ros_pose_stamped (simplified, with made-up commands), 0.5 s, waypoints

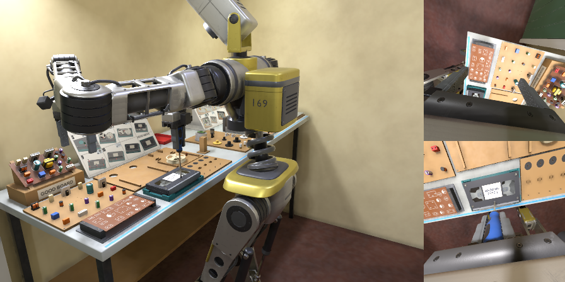R 242 64 969, 0 0 -100, 3 -100 0, 25. L 335 383 1043, 0 0 -100, 100 -1 0, 110. Base. Camera -421 881 1304, 52 -80 -30, -84 -54 -2
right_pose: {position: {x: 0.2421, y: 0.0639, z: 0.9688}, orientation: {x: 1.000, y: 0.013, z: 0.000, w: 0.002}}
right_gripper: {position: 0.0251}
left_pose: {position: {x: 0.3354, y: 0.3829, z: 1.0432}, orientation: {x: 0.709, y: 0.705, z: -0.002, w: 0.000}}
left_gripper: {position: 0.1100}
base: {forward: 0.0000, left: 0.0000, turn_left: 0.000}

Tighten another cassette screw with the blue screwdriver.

right_pose: {position: {x: 0.2413, y: 0.0757, z: 0.9770}, orientation: {x: 0.840, y: 0.543, z: -0.001, w: -0.002}}
right_gripper: {position: 0.0152}
left_pose: {position: {x: 0.3353, y: 0.3832, z: 1.0430}, orientation: {x: 0.706, y: 0.708, z: -0.001, w: -0.002}}
base: {forward: 0.0003, left: 0.0001, turn_left: 0.000}
